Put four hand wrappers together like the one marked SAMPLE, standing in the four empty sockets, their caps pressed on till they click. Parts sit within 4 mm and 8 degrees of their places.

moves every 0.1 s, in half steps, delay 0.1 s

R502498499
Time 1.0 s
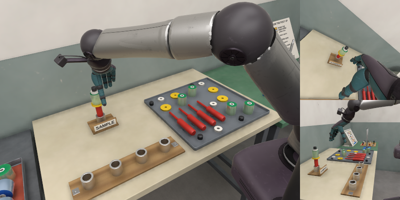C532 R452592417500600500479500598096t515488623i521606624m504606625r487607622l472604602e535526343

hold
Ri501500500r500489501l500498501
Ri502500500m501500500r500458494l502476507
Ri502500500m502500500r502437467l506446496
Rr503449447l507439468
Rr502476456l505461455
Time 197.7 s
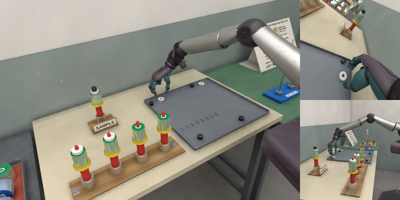C532 R504641497499600500402499479043t515518625i524576626m506576626r490540566l478539559e585557445

R502498499
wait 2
R502508499
R503518497
R503532497
R503540497
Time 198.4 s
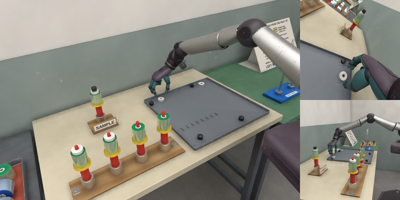C532 R504642497499600500402499479043t515518625i524576626m506576626r490540566l478539559e585558445

R505540497
R504534499500500500500
R504524499
R502516499
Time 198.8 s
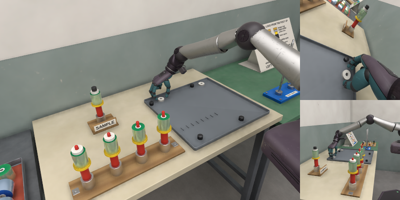C532 R504648497499600500402499479043t515518625i524576626m506576626r490540566l478539559e585561446

hold
hold
hold
hold
R501500498t500506500i500492500m500494500
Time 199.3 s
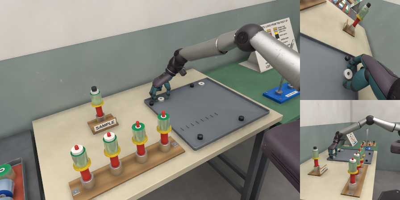C532 R504650497499600500402499479043t515518625i524576626m506576626r490540566l478539559e585562446

R501500498500502500500
Ri500492499m500494499
R500500500t500506499i500492499m500494499
Rt500506500i500493500m500495500
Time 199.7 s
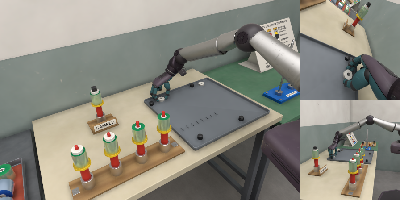C532 R504650497499600500402499480032t515522625i524567626m506569625r490540566l478539559e584562446

R501500498500502500500t500501500i500499500
Rt500503499i499498499m500501500
R502500499t500508498i499496498m500499499r500500498l501500499
R502492499t501511497i499494498m500497498r500500497l501500497
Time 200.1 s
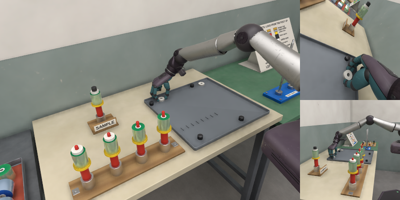C532 R504650497500600500402500481029t515522625i524565626m506567625r490540566l478539559e584562446

R501482498t501510498i499495499
R500466492499502502500i499495499r500500497l501500497
R497452481r500500497l501500498
R493438457l500500498
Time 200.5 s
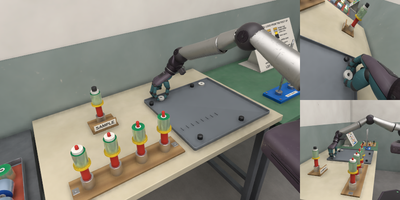C532 R504647496500600500402499481028t515524624i524565626m507567625r490540562l479539556e584561446

R486430430500504500500r500500497l500500498
R480424404
R476422388500506500500r500501497l500501498
R475420377500506500500e501398426
